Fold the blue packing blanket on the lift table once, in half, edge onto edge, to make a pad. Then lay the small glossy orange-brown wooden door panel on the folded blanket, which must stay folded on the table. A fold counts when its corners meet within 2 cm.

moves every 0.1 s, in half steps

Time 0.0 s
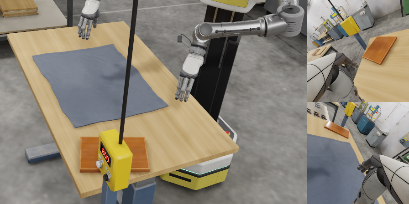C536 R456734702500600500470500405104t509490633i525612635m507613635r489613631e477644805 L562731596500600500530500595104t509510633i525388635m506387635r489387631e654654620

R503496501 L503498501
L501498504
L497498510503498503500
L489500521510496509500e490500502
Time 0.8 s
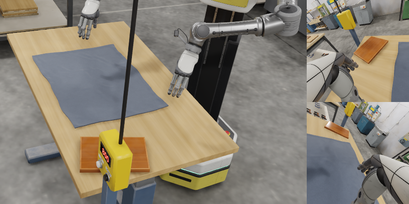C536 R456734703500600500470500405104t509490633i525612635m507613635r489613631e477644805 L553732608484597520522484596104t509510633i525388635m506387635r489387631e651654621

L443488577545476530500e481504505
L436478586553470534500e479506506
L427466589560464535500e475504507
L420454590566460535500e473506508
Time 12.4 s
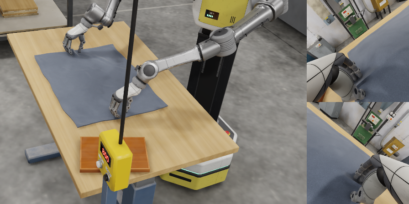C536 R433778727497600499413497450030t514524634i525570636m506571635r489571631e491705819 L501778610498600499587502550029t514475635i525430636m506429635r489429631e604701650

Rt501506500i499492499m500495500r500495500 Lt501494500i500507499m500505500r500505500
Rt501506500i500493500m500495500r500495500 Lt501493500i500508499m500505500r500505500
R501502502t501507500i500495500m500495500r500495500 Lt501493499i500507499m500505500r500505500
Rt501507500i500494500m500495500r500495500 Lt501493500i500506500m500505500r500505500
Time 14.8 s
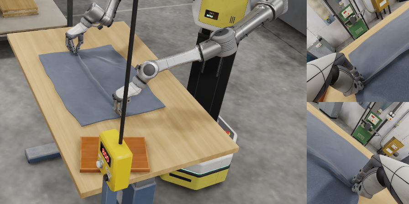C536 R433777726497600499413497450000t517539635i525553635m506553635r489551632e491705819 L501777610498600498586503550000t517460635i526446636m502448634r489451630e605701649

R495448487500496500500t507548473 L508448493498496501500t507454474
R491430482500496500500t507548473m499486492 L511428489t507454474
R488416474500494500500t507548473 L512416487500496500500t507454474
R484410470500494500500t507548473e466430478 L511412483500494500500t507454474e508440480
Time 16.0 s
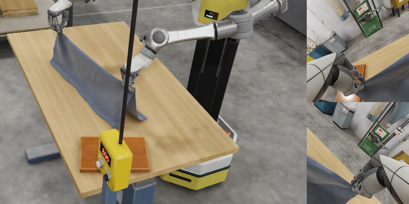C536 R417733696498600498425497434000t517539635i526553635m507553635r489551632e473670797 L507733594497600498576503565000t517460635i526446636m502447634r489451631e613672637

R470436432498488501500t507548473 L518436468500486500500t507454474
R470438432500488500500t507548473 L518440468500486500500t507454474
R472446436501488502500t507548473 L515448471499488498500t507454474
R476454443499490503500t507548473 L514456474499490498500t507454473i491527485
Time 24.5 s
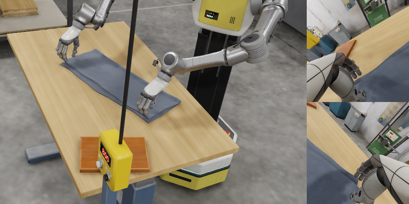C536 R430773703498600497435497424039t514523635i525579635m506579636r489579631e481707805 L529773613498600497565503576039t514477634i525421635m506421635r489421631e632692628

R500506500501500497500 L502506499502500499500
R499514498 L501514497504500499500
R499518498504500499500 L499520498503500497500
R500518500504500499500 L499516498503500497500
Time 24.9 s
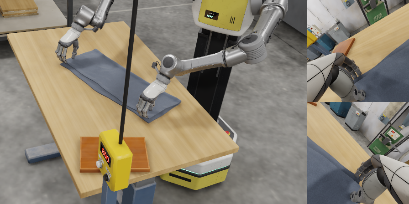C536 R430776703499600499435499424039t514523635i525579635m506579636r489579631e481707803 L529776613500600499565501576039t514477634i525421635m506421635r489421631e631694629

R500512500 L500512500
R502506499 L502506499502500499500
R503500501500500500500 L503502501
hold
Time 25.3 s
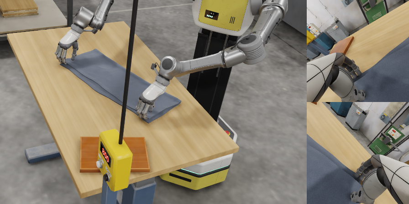C536 R430778702500600500435500424039t514523635i525579635m506579636r489579631e480708802 L529778612501600501565499576039t514477634i525421635m506421635r489421631e630695630

R503498501t500500499
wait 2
R503498501
L503498501498500501500
R503500503495500504500t500499500 L503500501493500505500
R503502503490500508500 L505502502490500508500
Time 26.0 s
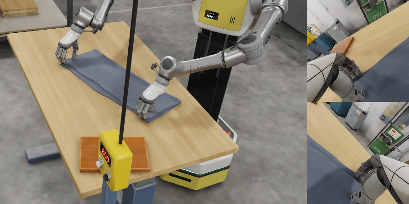C536 R430778702499600499435498424040t514523634i525579635m506579636r489579631e481709803 L529778612500600499565501576040t514477634i525421635m506421635r489421631e630695630

R505502502492500507500 L506502504494500507500
Rt500500501
R503502501 Lt500502500
L500502500
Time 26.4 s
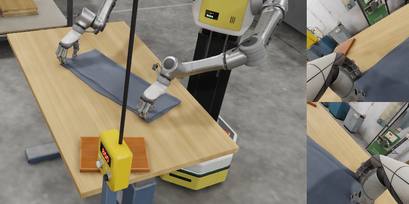C536 R430778702496600495435494424040t514523634i525579635m506579636r489579631e483712804 L529778613497600496565505576039t514476634i525421635m506421635r489421631e631697629

hold
Lt500502501
Rt500502500i500498500m500498500r500498500 Lt500500501i500501500m500502500r500502500
R503504503501500497500t500505499m500498499r500495500 L503502503500500500500t500496500i499503500r500504500
R503504503503500497500t501516497i499492499m500495499r500494500 L506502504502500499500t501482496i499511498m500506499r500506500
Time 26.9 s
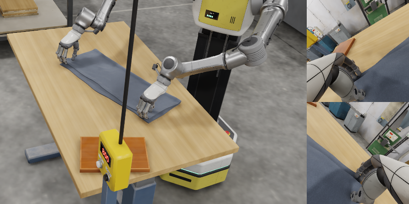C536 R430778703497600496435495424037t514524634i525577635m506577635r489577631e483711804 L529778613497600496565504576037t514476634i525423635m506423635r489423631e631697629

R504504505504500499500t503530491i499484496m500491497r500495500 L506502504t503467489i498519495m500510497r500505500
R506502504502500499500t505540483i498477492m500487496r500496500 L503502503t505460482i498523492m500513495r500504500
R506500504t503531485i498481493m500488496r500495500 L504500505t503472486i499517494m500511496r500505500
R507496506t501521490m500491498r500495500 L507496506t501479490i499515495m500508499r500505500
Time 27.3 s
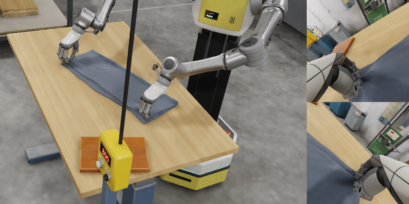C536 R431779703498600498435497424002t519548628i524566633m507567632r489570632e482711804 L530779614498600497565504576000t519452628i524435633m507436631r489431631e632697629

R507496506t501520490r500496500 L508496505t501480491r500505500
R507498506t502522489i499481494m499491498r500496500 L508498505t501480490i498517494m499506499r500504500
R507498506t501521489r500496500 L507500506t501481491m499507498r500505500
R507498506t502524488i498480493m500490497r500496500 L507500506t502478489i497520493m500508498
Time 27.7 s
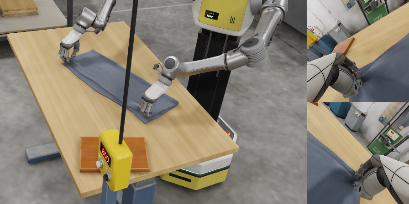C536 R432778705498600497435497424000t519548629i525565634m506565634r489564632e483711805 L531779614498600497565504576000t519451629i525435634m506437633r489437631e633697629

R507498506t503527485i497478491m500488496r500497500 L507498506t502474486i497522491m500509497r500503500
R507498506t503528484i496477490r500497500 L507498506t503472484i497523490m500510496r500502500e492494501
R507498506t503529484m499487495 L505498507t503471484i496524490m499511496r500503500
R506500504t503529483i496476490r500498500 L505498507t503471483
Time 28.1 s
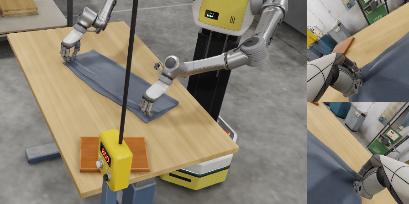C536 R433778705498600497435497424000t519549629i520565634m506562634r489561632e484710806 L531778615497600497565504576000t519451630i527436634m506438634r489439631e633696629

R506500504t503529483m500489495 L506500504t503471483i494524490m499512495r500502500
R506500504t503529483i500474489r500499500 L506500504t503470483i495525489m500512495r500502500
R504500505t503529483i495475489m500488494r500498500 Lt504469482i494526488r500502500
Rt503529483m500487494 Lt504469481m500513494r500502500
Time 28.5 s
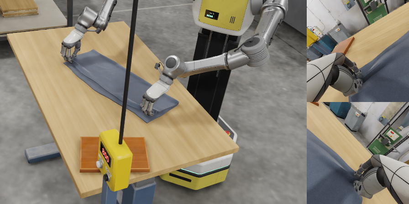C536 R433778706498600497435497424000t519550630i527564635m506563635r489559632e484711807 L532778616497600497565504576000t519451630i527437635m506438635r489442632e634696628

Rt503530482 Lt504468481r500502500
Rt503530482i494474488r500499500 Lt504468481
Rt503530482m499486494 Lt504468481
Rt503530482i494474488r500499500 Lt504468481i493527488m499514494
Rt504530482 Lt504468481
Rt504531482r500499500 Lt504468481r500501500
Rt504531481i494474488 Lt504467480i493527487m500514493
Rt504531481i494473488 Lt504466480r500501500
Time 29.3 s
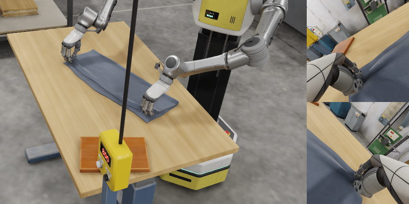C536 R433778706498600497435497424000t519551630i527564636m506563635r489557632e484710807 L532778616497600497565504576000t519451631i527437636m506439635r489444632e634696628

R503500501t504531481m500485493 Lt504466480
Rt504531481r500499500 Lt504467480
Rt504532481m499485493 Lt504466480i493528487m499515493r500501500
Rt504532481i494473487 Lt504466480
Rt504532481 Lt504466480m498515493
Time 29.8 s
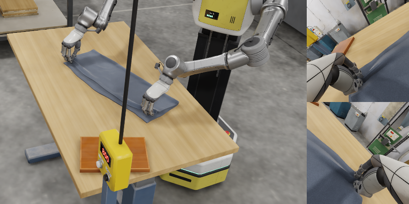C536 R433778706498600497435497424000t519551631i526564636m506562636r489556632e484710807 L532778616497600497565504576000t519451631i527437636m508439636r489446632e633696628

Rt504532480i494472487r500499500 Lt504466479i493529486r500501500
Rt504532480 Lt504466479
Rt504532480 Lt504465479m499516492
Rt504533480 Lt504465478
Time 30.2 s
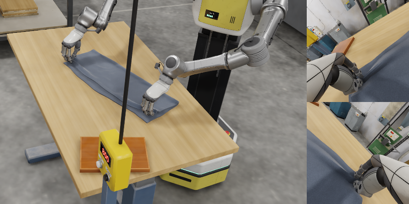C536 R433778706498600497435497424000t519550631i526564636m506562636r489555632e484710807 L532778616497600497565504576000t519451632i527437636m505439636r489446632e634696628

R503494501t504533480 L503494501t504465478
R500480500t504533480 L502480499t504465479
R499468496t504533479m499484492 L499468496t504465479m502514493
R497460493t504533479i494471486 L496460491t504465479
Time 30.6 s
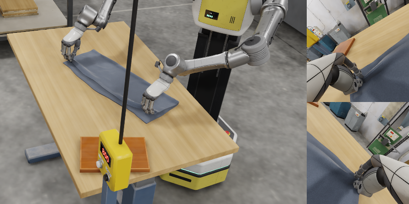C536 R433775706498600497435497424000t519550631i526564636m506562636r489555632e483708807 L532775616497600497565504576000t519451632i527437636m504440635r489446632e634694628

R496462489t504533479 L497462486t504465479
R494468485t504533479 L496468484t504465479
R495476487t504533480 L497478486t504465479m500515493
Rt504533480 Lt504465478r500501500
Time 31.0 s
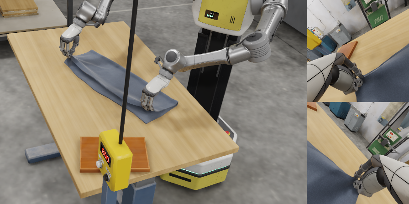C536 R432769703498600497435497424000t519550631i526564636m504561636r489555632e481704805 L530769613498600497565504576000t519450632i527437637m506440636r489446632e634690627

R502494499t504533480 Lt505465478i493530486
Rt504533479 L501496502t505465478
Rt504533479 Lt505465478
Rt504533479 L503498501t505464478i493530485
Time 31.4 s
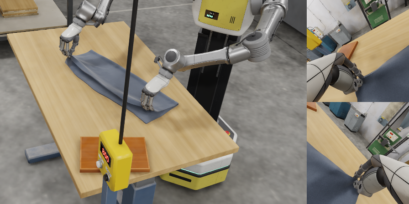C536 R431769702498600498435497424000t519551631i526564636m504561636r489555632e481704805 L530768612498600497565504576000t519450632i526437637m506441636r489447632e633690627

Rt504533479 Lt505464478m499515492
Rt504533479 Lt505464478
Rt504533479 Lt505464477
Rt504533479 Lt505464477
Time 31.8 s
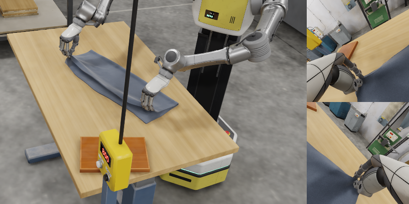C536 R431769702498600498435497424000t519551631i526564636m504561636r489555632e481704805 L530769612498600497565504576000t519450632i527437637m503441636r489448632e633690627

Rt504533479 Lt505464477
Rt504533479 Lt505464477
Rt504533479 Lt505464477
Rt504533479 Lt505464477
Rt504533479 Lt505464477
Rt504533479 Lt505464477
Rt504533479 Lt505464477
Rt504533479 Lt505464477
Rt504533479 Lt505464477
Rt504533479 Lt505464477
Rt504533479 Lt505464477
Rt504533479 Lt505464477
Rt504533479 Lt505464477
Rt504533479 Lt505464477
Rt504533479 Lt505464477
Rt504533479 Lt505464477
Rt504533479 Lt505464477
Rt504533479 Lt505464477
Rt504533479 Lt505464477
Rt504533479 Lt505464477
Rt504533479 Lt505464477
Rt504533479 Lt505464477
Rt504533479 Lt505464477
Rt504533479 Lt505464477
Rt504533479 Lt505464477
Rt504533479 Lt505464477
Rt504533479 Lt505464477
Rt504533479 Lt505464477
Rt504533479 Lt505464477
Rt504533479 Lt505464477
Rt504533479 Lt505464477
Rt504533479 Lt505464477
Rt504533479 Lt505464477
Rt504533479 Lt505464477
Rt504533479 Lt505464477
Rt504533479 Lt505464477
Rt504533479 Lt505464477
Rt504533479 Lt505464477
R503506503t504533479 Lt505464477
R505516509t504533479 Lt505464477
R505526513t504533479 Lt505464477
R507532514t504533479 Lt505464477
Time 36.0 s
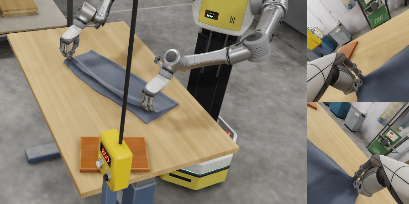C536 R432772704498600498435497424000t519551631i526564636m504561636r489555632e482706806 L530769612498600497565504576000t519450632i527437637m503441636r489448632e633690627

R509532512t504533479 Lt505464477
R505528509t504533479 Lt505464477
R505520507t503528484i495475489m501487494r500501500 Lt505464477
Rt500511494i497486494m502494496r500505500 Lt505464477
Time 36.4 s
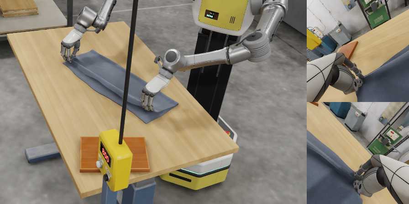C536 R432778705498600497435497424000t519550631i525564636m504561636r489555632e484710806 L530769612498600497565504576000t519450632i527437637m503441636r489448632e633690627

Rt498491502i499498498m502502499r500509500 Lt505464477
Rt497485503i500501499m501504499r500509500 Lt505464477
Rt497484504m501504500r500506500 Lt505464477
Rt498486503 Lt505464477
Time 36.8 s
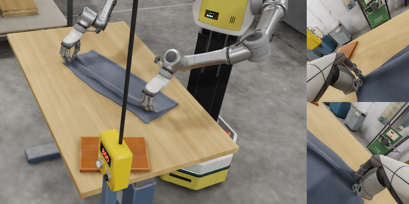C536 R433778705498600497435497424009t517540633i525565635m506565635r489565632e484711806 L530769612498600497565504576000t519450632i527437637m503441636r489448632e633690627

R503500501t498489502i500501500m500501500 Lt505464477
R500500500t498490502r500501500 Lt505464477
R499502498 Lt505464477
R499502498t498491501i500501500m500501500r500502500 Lt505464477
